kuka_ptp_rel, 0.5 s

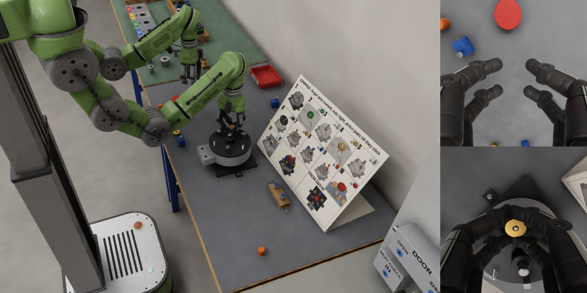R joints -12 19 12 87 108 161 160, 532 -102 96, 0 0 -100, 77 -64 0, 0, tips 19 -7 147, 18 1 145, -18 2 145, -18 -7 145. L joints 0 -9 51 77 105 165 -19, 482 196 119, 0 0 -100, 55 83 0, 25, tips 19 21 147, 18 -20 146, -18 -21 147, -18 21 146. Torso joints 797. Base. Camera 134 -1057 1012, 25 67 -70, 94 -35 -1

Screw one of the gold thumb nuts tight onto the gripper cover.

R: PTP_REL {A1 0.00, A2 -3.81, A3 9.29, A4 -4.54, A5 -4.08, A6 4.18, A7 -9.97}
R: SET_thumb({thumb_x 0.0, thumb_y -13.6, thumb_z 4.6})
R: SET_index({index_x 0.0, index_y 15.0, index_z 5.5})
R: SET_middle({middle_x 0.0, middle_y 15.8, middle_z 6.4})
R: SET_ring({ring_x 0.0, ring_y -14.3, ring_z 6.6})
L: PTP_REL {A1 -0.02, A2 -0.39, A3 0.30, A4 0.19, A5 -0.10, A6 0.10, A7 -0.08}
L: GRIP(25.1)
